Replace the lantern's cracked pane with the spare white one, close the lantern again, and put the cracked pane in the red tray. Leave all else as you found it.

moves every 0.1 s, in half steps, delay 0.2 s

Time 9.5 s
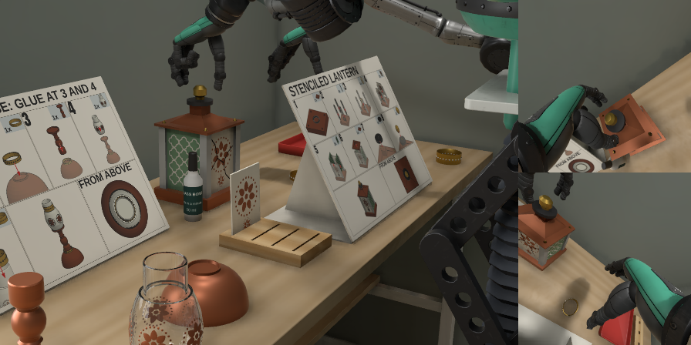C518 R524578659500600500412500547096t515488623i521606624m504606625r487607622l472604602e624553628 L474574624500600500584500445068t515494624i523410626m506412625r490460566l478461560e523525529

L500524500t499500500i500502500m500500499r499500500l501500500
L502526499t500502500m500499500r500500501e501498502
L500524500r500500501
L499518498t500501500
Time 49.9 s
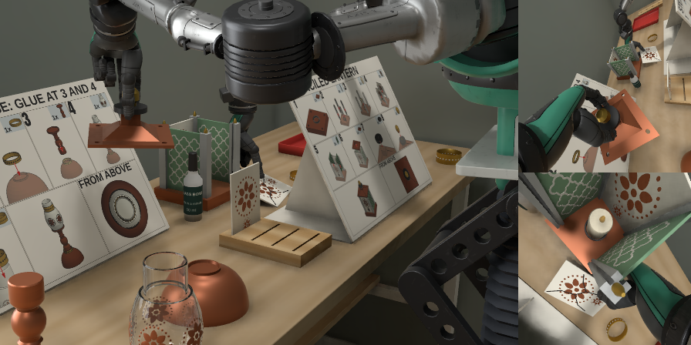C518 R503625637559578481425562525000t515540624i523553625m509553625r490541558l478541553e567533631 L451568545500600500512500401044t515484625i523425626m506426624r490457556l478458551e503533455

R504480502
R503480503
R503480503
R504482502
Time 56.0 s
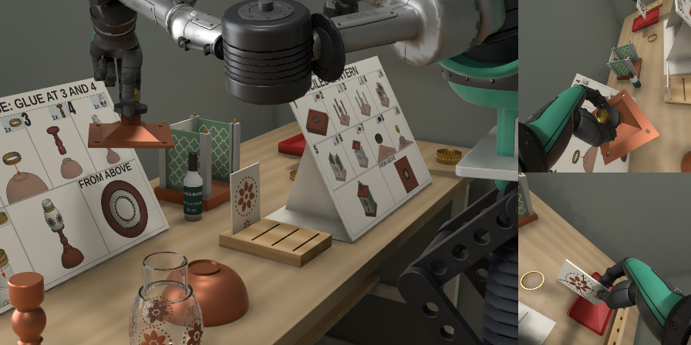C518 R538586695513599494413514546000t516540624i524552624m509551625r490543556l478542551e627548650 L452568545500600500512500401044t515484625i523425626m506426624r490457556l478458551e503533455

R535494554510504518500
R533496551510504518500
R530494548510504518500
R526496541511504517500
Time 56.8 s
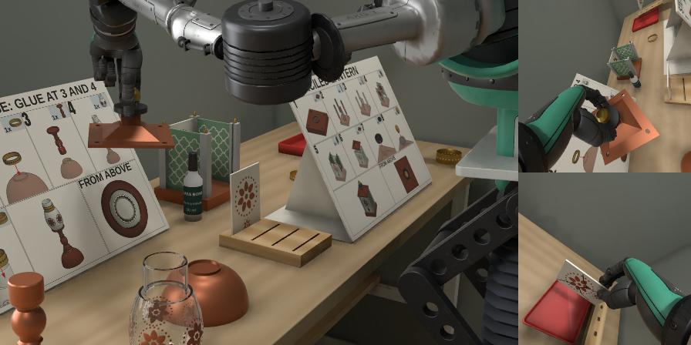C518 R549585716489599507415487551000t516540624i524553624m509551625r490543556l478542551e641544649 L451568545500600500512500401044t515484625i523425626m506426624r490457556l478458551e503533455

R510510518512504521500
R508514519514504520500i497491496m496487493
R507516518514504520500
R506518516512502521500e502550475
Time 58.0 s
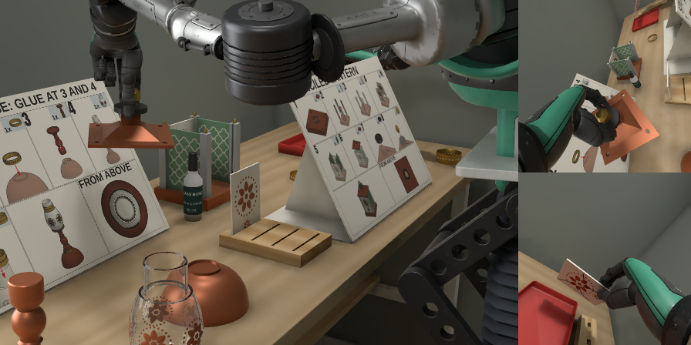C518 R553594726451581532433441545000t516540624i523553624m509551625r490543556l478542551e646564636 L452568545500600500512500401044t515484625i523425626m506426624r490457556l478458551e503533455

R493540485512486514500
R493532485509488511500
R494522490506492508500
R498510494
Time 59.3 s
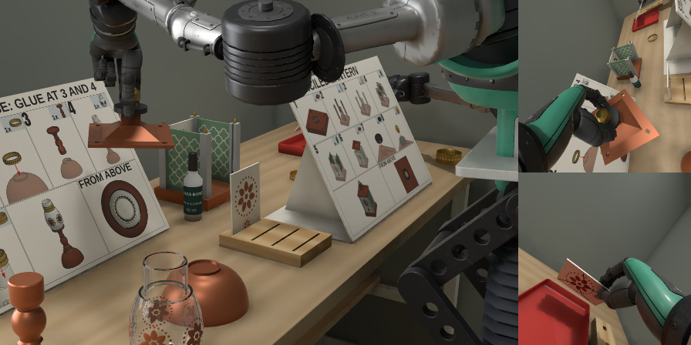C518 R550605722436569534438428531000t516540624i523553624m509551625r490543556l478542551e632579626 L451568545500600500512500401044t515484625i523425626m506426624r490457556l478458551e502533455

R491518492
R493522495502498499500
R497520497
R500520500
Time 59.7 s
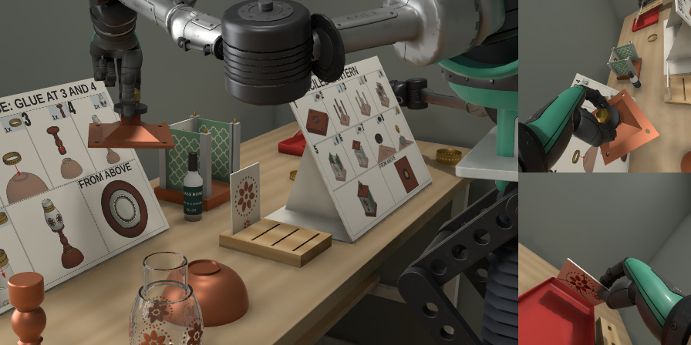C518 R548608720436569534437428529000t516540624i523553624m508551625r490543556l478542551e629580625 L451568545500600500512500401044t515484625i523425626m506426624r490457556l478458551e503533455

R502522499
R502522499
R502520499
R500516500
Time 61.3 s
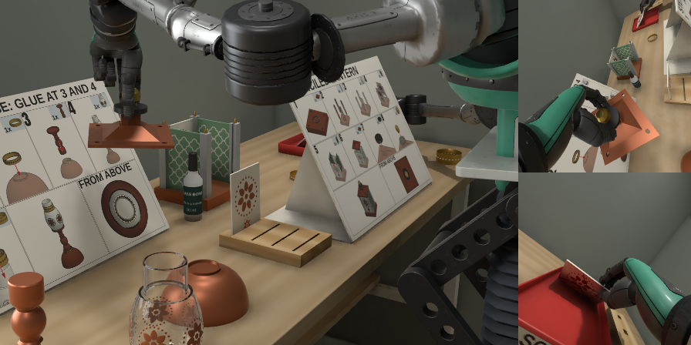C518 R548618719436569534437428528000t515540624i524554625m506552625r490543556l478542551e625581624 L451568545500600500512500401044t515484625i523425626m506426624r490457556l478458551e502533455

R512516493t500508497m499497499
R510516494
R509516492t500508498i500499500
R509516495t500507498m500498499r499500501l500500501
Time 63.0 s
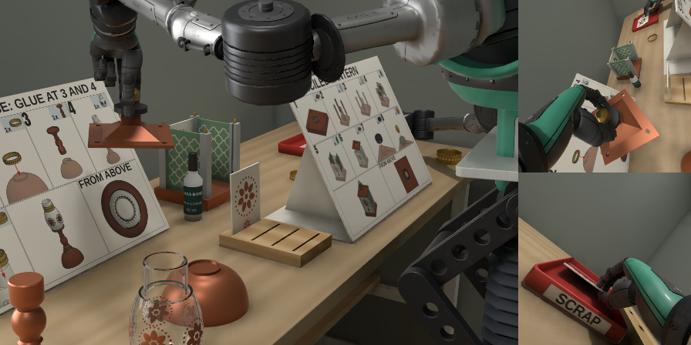C518 R553626716436569534437427528003t515537625i524555625m506555626r490542559l479541553e624583622 L452568545500600500512500401043t515484625i523425626m506426624r490457556l478458551e503533455

Rt500498499i500502500m500503500
Rt500498499i500503500m500503500
Rt500493500i500507500m500508500r500500502l500500502
Rt500495500r500500503l500500503
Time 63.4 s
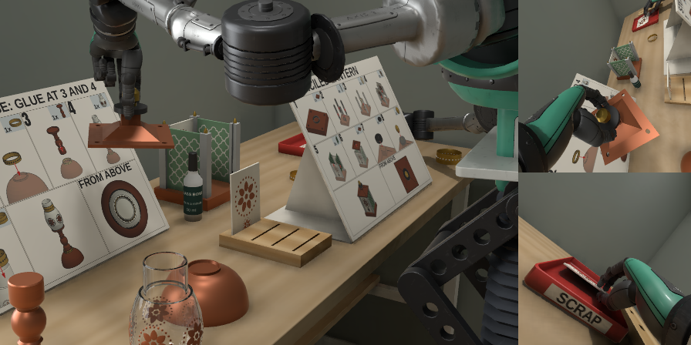C518 R553626716436569534437428528008t515535624i524557625m506557626r490542559l479541553e624583622 L451568545500600500512500401043t515484625i523425626m506426624r490457556l478458551e502533455

Rm500504500r500497504l500499503
Rt500498500r500498504l500500503
R503500500r500499503l500500502
R504500499r500500502l500500502
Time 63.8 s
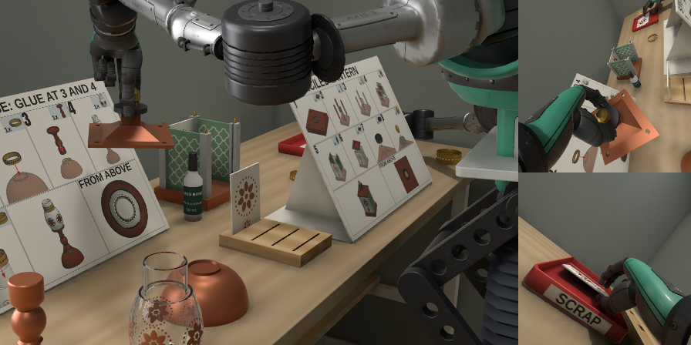C518 R553626716436569534437428528019t515530624i524564625m506564626r490540563l478540556e624583622 L451568545500600500512500401043t515484625i523425626m506426624r490457556l478458551e502533455

R507500496t501498501r500500502
R509498492
R511498491t500497501l501499501
R512498493t500497500
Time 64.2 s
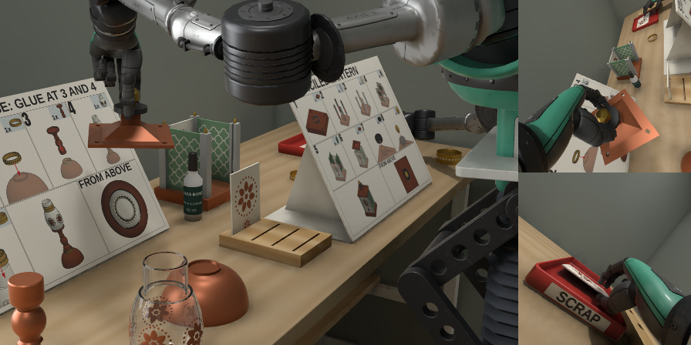C518 R554626716436569534437428528018t515530624i524564625m506564626r490540566l478540558e625583622 L451568545500600500512500401043t515484625i523425626m506426624r490457556l478458551e502533455

R512500493
R512498493e516500494
R510498494
R509498495
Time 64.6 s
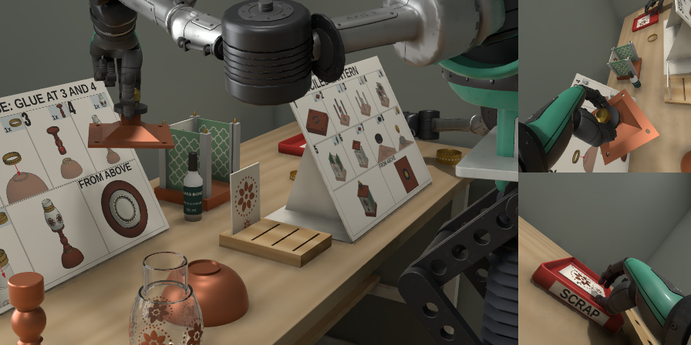C518 R556626714436569534437428528020t515529624i524564625m506564626r490540566l479539559e627584620 L451568545500600500512500401043t515484625i523425626m506426624r490457556l478458551e503533455

R506500498 Lt502472493i499511498m499513496
hold
hold
hold
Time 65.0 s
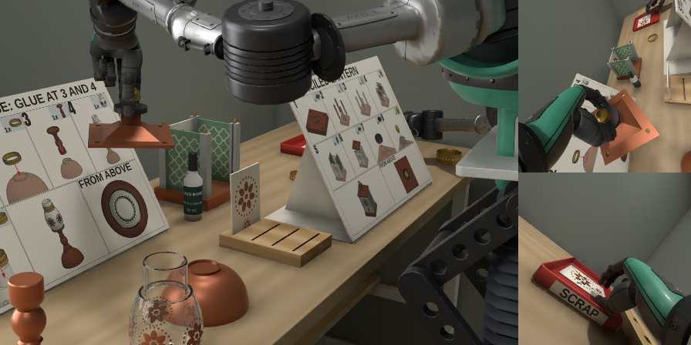C518 R557625714436569534437428528021t515528624i524564625m506564626r490540566l479539559e630584619 L452568545500600500512500401043t515484624i524425626m506426624r490457556l478458551e503533455

R502494499t500493500i500506500m500506500
R500484500t499489500i500508500m500508500
R503474503t499489500i500507500
R504466507t500496500
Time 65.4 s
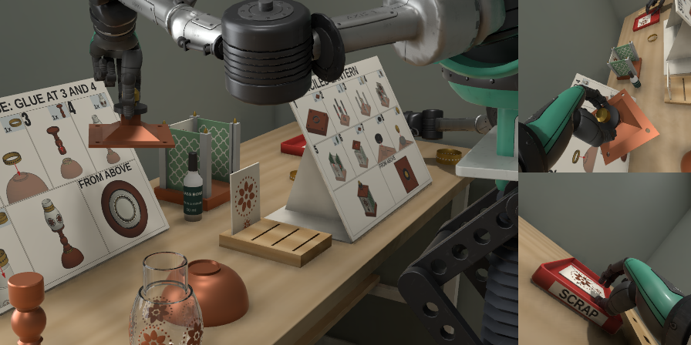C518 R558625713436569534437428528028t515525624i524567625m506567626r490540566l479539559e630584619 L451568545500600500512500401043t515483624i524424626m505426625r490457556l478458551e503533455

R505464512497502497500t501502500
R504462517495504494500
R505464525491508492500t500503500
R505470527488508489500
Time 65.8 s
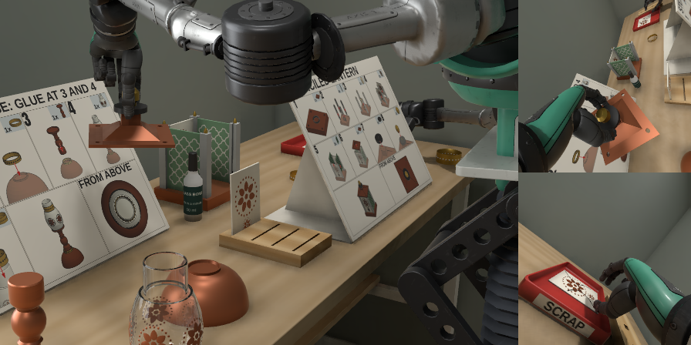C518 R558619715438571534436429530038t515519624i524572625m506572626r490540566l479539559e633583619 L452568545500600500512500401043t515483624i524424626m505426625r490457556l478458551e503533455

R503476526490508488500
R504482520491506489500
R503492510495504494500
hold
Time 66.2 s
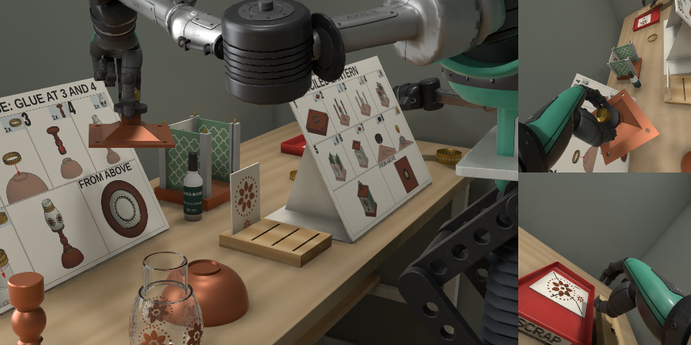C518 R559613721446578531432437539036t515521624i524572625m506572626r490540566l479539559e639577625 L451568545500600500512500401043t515483624i524424626m505426625r490457556l478458551e503533455

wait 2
R500498500 L502500499
R500492500e492498496 Le502496499
R500482500e485496492 L500500500e503488500
R500474500e480488488 Le504482502
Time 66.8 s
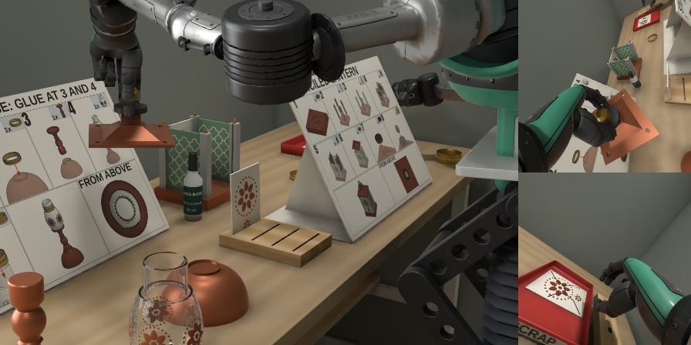C518 R559613721447579531432438540036t515521624i524572625m506572626r490540566l479539559e640577626 L452569545500600500512500401043t515483624i524424626m505426625r490457556l478458551e503533455

R502470499e479480491 Le507478502
R500464500e479472491 Lt501473494i499512498m501514496e507474502
R500462500e482466491 Le507470502
R500460500e484462493 Le507470502
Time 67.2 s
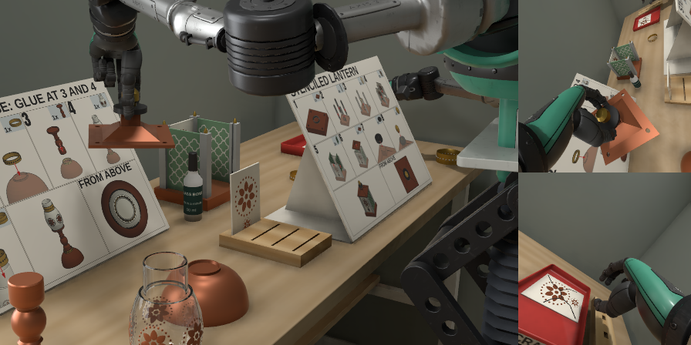C518 R559608721446579531432438539036t515521624i524572625m506572626r490540566l479539559e636575624 L451568545500600500512500401043t515483624i524424626m505426625r490457556l478458551e503530456

R500458500e486460493 Le508468504
R502460499e488460495 Le508470504
R502462499e488462495 Le508472504
R500464500e488464495 Le505474503
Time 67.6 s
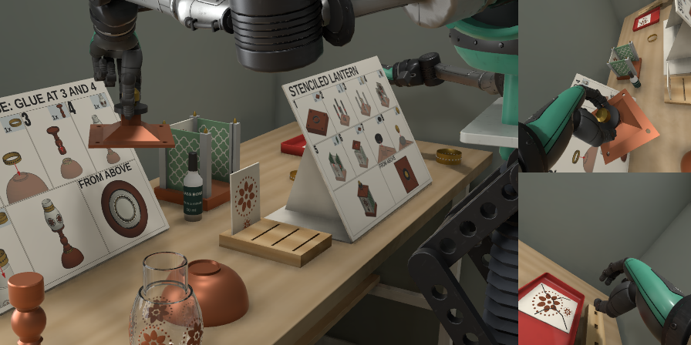C518 R559598721447579531432438540036t515521624i524572625m506572626r490540566l479539559e633565622 L451568545500600500512500401043t515484624i524425626m507426625r490457556l478458551e505522456

R500470500e489470496 L502498499e505478503
R500476500e492476496 Le504482502
R500484500 L500496500
Re493492498 Le501492502
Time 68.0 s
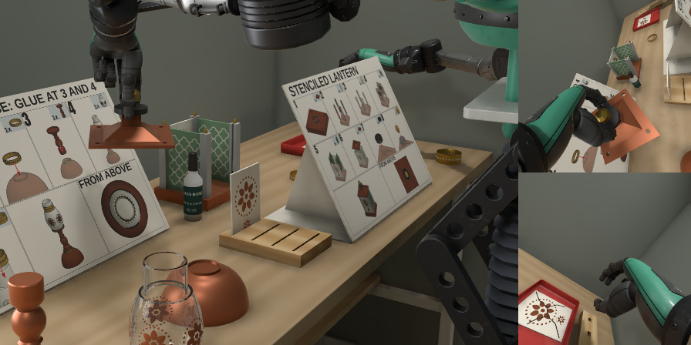C518 R559592721447579531432438539036t515521624i524572625m506572626r490540566l479539559e630559621 L452569545500600500512500401043t515484624i524425626m507426625r490457556l478458551e506517457

hold
hold
hold
R502498499
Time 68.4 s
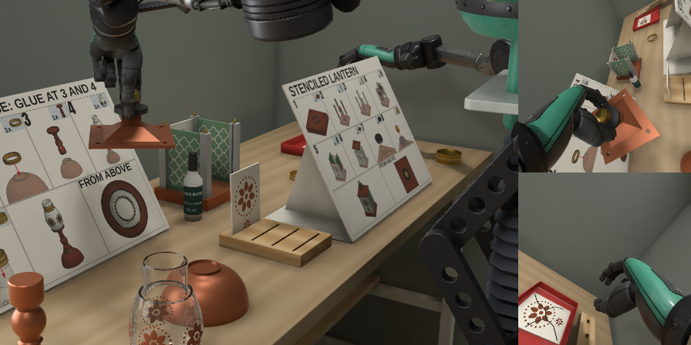C518 R559590721447579531432438540036t515521624i524572625m506572626r490540566l479539559e629558621 L451568545500600500512500401043t515484624i524425626m507426625r490457556l478458551e506516457

hold
hold
R497486500496500495500
R493470501493500488500
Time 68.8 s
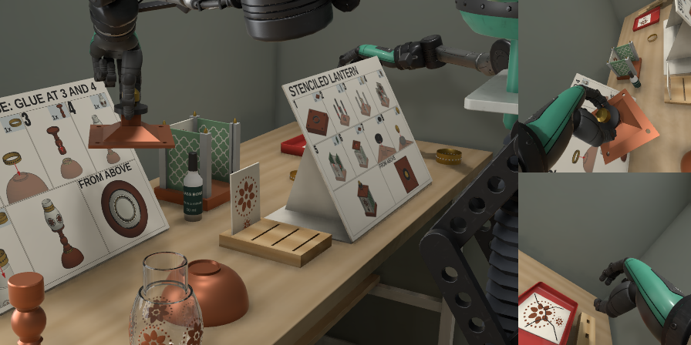C518 R559590721447579531432438540036t515521624i524572625m506572626r490540566l479539559e629558621 L452569545500600500512500401043t515484624i524425626m507426625r490457556l478458551e506517457

R487450500489502481500
R481440496486502478500
R474434488484500474500
R472438482482500473500
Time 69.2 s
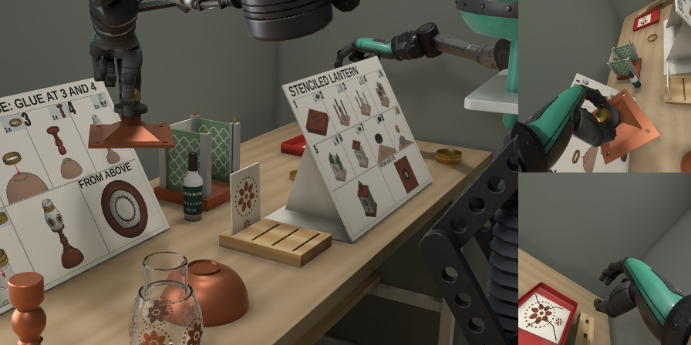C518 R558586721453584527428445542036t515521624i524572625m506572626r490540566l479539559e633556624 L452568545500600500512500401043t515484624i524425626m507426625r490457556l478458551e506517457

R471446478484502474500e495474531
R470458470485502476500
R466468460486502478500
R462474451488502479500
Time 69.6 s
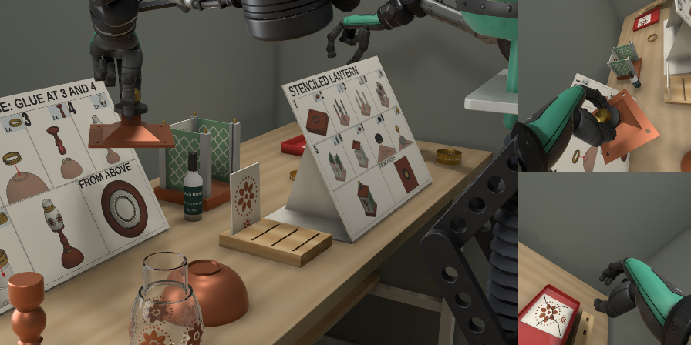C518 R553574718469593518420464548036t515521624i524572625m506572626r490540566l479539559e635550631 L452568545500600500512500401043t515484624i524425626m507426625r490457556l478458551e506517457

R456480438487502482500
R450482425487502482500
R445486413489502483500
R443488407490502485500
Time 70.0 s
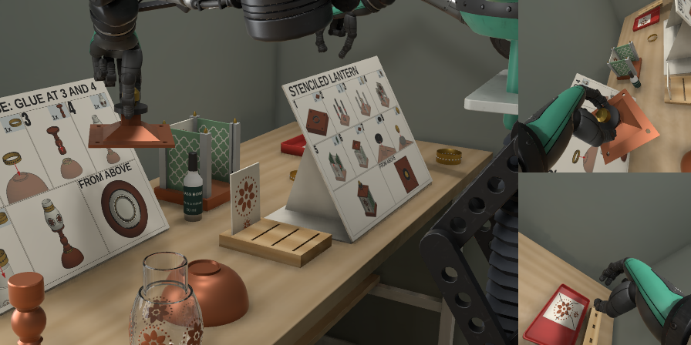C518 R546569708484598510417481552036t515521624i524572625m506572626r490540566l479539559e632547634 L452568545500600500512500401043t515484624i524425626m507426625r490457556l478458551e506517457

R444490406493500488500
R447492409495500491500 Lt502473493m499514495
R449496412495500494500
R452498415
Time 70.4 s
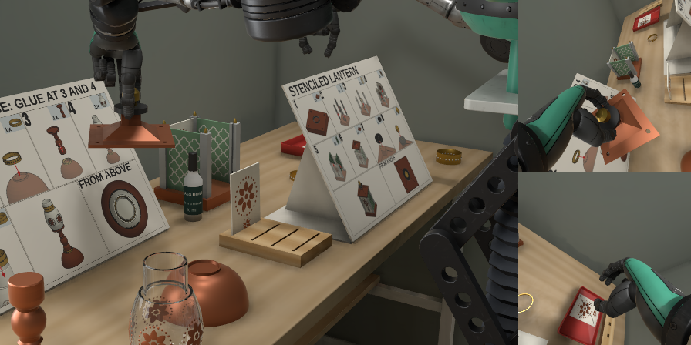C518 R535567689495600504416494554036t515521624i524572625m506572626r490540566l479539559e626548633 L451568545500600500512500401043t515484624i524425626m507426625r490457556l478458551e506517457

R455498415
R458500415499500498500
R458500415
R458500415499500498500
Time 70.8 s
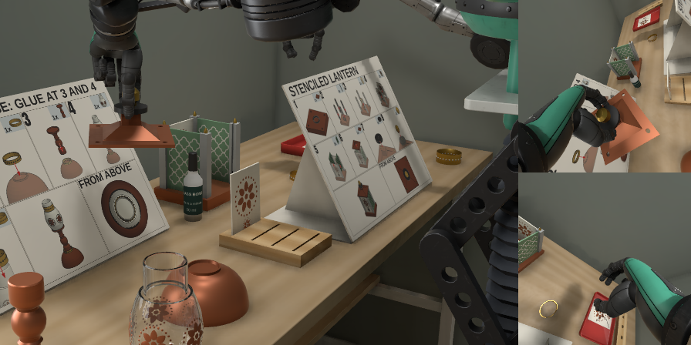C518 R526566672498600502416497554036t515521624i524572625m506572626r490540566l479539559e621551630 L451568545500600500512500401043t515483624i524424626m506426625r490457556l478458551e506517457

R458500413
R456500411499498498500
R458500413
R458502413499500498500
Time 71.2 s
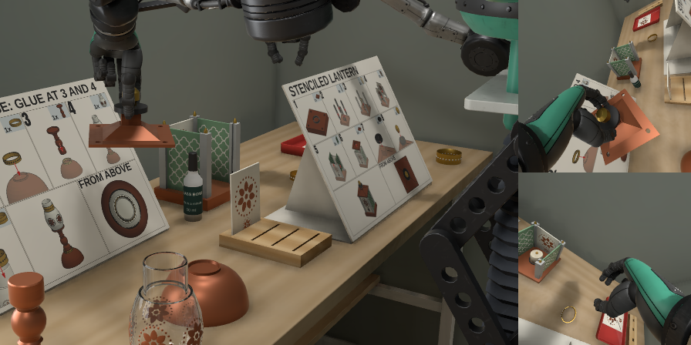C518 R517566654499600501416498554036t515521624i524572625m506572626r490540566l479539559e614554626 L451568545500600500512500401043t515483624i524424626m506426625r490457556l478458551e506517457

R459502414
R458502415
R459502417
R460504416
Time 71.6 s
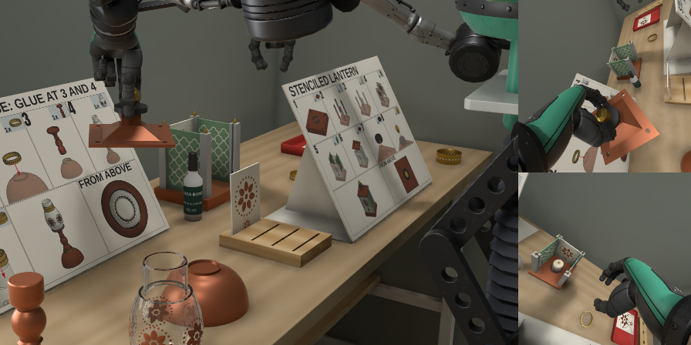C518 R509567636500600501416499554036t515521624i524572625m506572626r490540566l479539559e606556621 L451568545500600500512500401043t515483624i524424626m506426625r490457556l478458551e506517457

R462504414
R462504414
R463504416e460490481
R465504415e463480500
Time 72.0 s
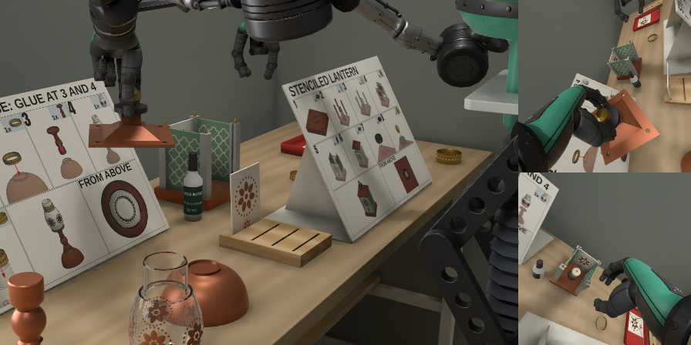C518 R500568619500600501416499554036t515521624i524572625m506572626r490540566l479539559e597557614 L451568545500600500512500401043t515483624i524424626m506426625r490457556l478458551e506517457

R469504411e459470511
R473508403497500500500e458468509
R480512396e459474495
R488516393
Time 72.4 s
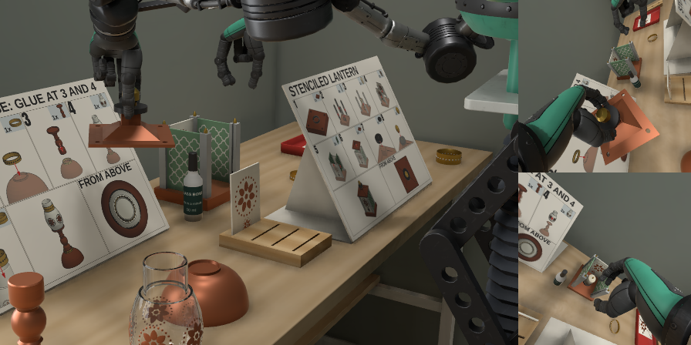C518 R493569599500600501416499554036t515521624i524572625m506572626r490540566l479539559e587552612 L451568545500600500512500401043t515483624i524424626m506426625r490457556l478458551e506517457

R497522400
R505528412
R515538437
R521548459
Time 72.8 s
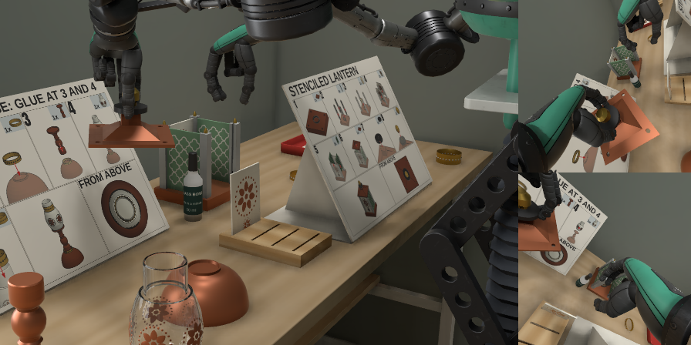C518 R490572581500600500416500554036t515521624i524572625m506572626r490540566l479539559e582551607 L451568545500600500512500401043t515483624i524424626m506426625r490457556l478458551e506516457

R523566475
R523574483e528520500
R519568489
R512550493
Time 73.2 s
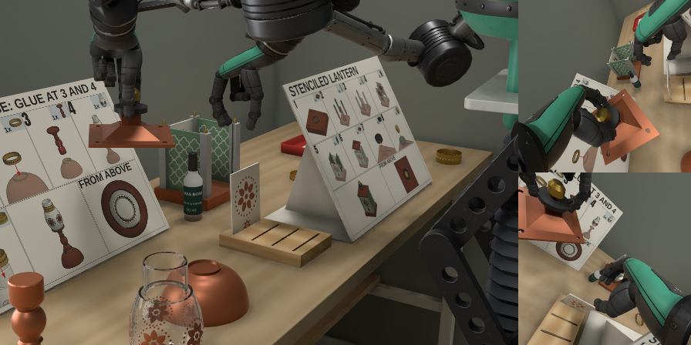C518 R494582571500600500416500554036t515521624i524572625m506572626r490540566l479539559e585555602 L451568545500600500512500401043t515483624i524424626m506426625r490457556l478458551e506516457

R505528496
R503510500
hold
hold
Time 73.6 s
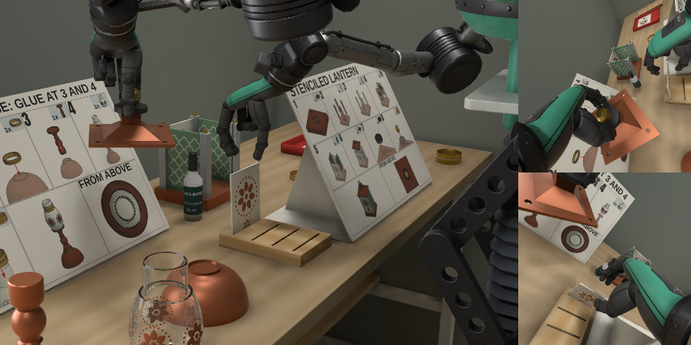C518 R496593569500600500416500554036t515521624i524572625m506572626r490540566l479539559e589558602 L451568545500600500512500401043t515483624i524424626m506426625r490457556l478458551e506517457

hold
R502504499t500503500i500497500m500496500 Lt502473494i498513498
R502508499t500505500i500495500m500494500
R500516500i500495500m500494500
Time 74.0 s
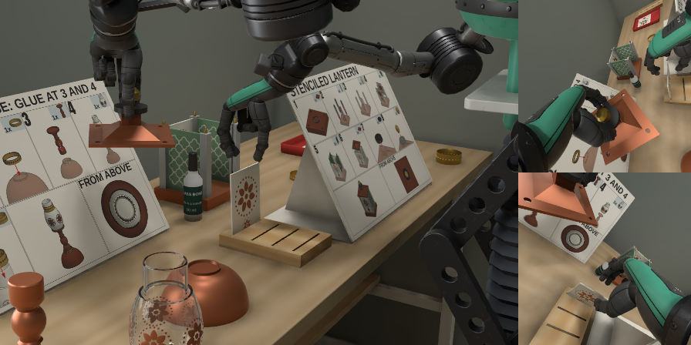C518 R497593569500600500416500554036t515521624i524572625m506572626r490540566l479539559e589558602 L451568545500600500512500401043t515483624i524424626m506426625r490457556l478458551e506517457

R500520500t500504500i500495500m500496500
R500526500t500501500i500499500m500498499
R500528500t500505499i500497499m500496499r500500498l500500499
R501526502t500502500i500498500m500499500r500500499l500500501
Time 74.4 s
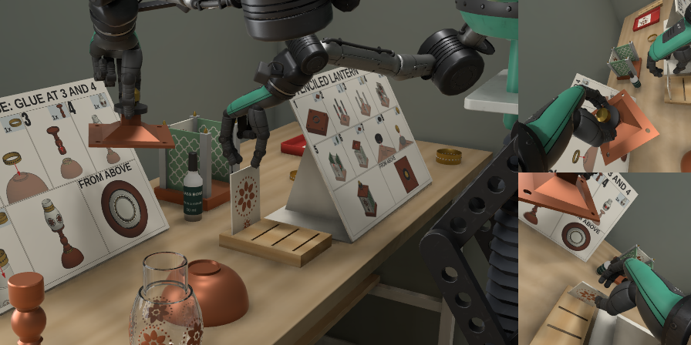C518 R497597569500600500416500554024t515527624i524566625m506565626r490540566l479539559e590558601 L451568545500600500512500401043t516484624i523424626m506426625r490457556l478458551e506517457

R503524500t500502500m500499500l500500501
R503518500t500504499i500498499m500499499r500501498l500500498
R502514499t500500501i500501500m500501500r500500501l501500500
Rt500499500i500501500l500500501
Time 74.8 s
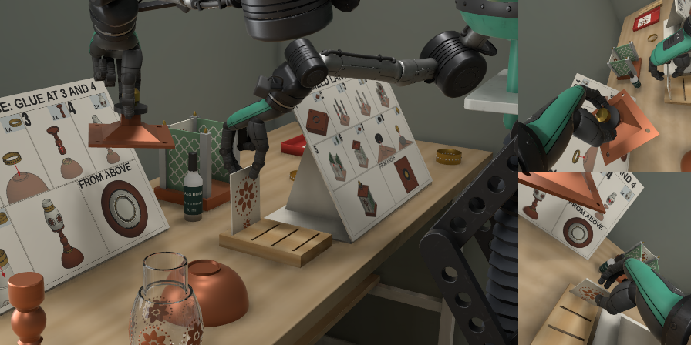C518 R497602569500600500416500554019t515530624i524564625m506563625r490540565l479539560e591559601 L451568545500600500512500401043t516484624i523424626m506426625r490457556l478458551e506517457

R500502500
Rt500499500
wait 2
Rt500505500i500496500m500495500
hold
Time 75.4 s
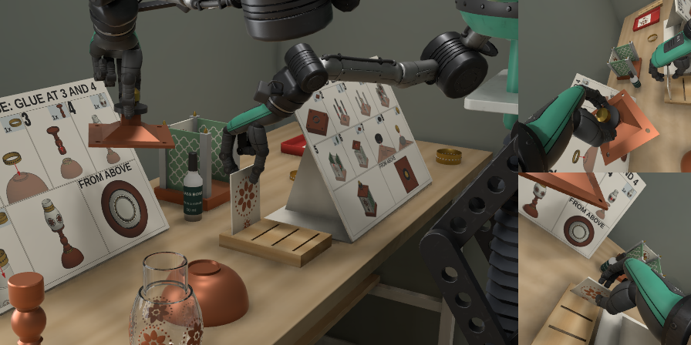C518 R497603569500600500416500554020t515529624i524564625m506564625r490540566l479539560e591559601 L451568545500600500512500401043t516484624i523424626m506426625r490457556l478458551e506517457

Rt500505500i500496500m500495500
Rt500504500i500496500m500495500 Lt501473493
Rt500504500i500496500m500495500
Rt500504500i500496500m500495500
